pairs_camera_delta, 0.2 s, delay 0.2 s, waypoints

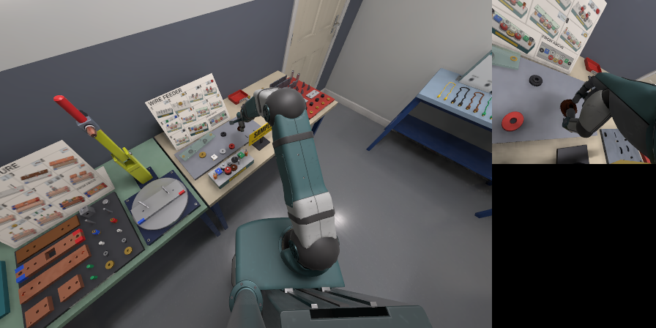R -30 -211 962, -3 56 83, -22 -81 54, 8, tips 18 31 107, 18 61 109, 6 45 64. Base. Head -2 57. Camera 804, 0 -54 -84

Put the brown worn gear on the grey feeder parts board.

position x=+0 y=-56 z=+60 rotation rx=+0.5 ry=-1.5 rz=-2.1 grip=-8 thumb thumb_x=+1 thumb_y=+10 thumb_z=-5 index index_x=+2 index_y=-10 index_z=-5 middle middle_x=+0 middle_y=+0 middle_z=+0 | base forward=+0 left=+0 turn_left=+0.0
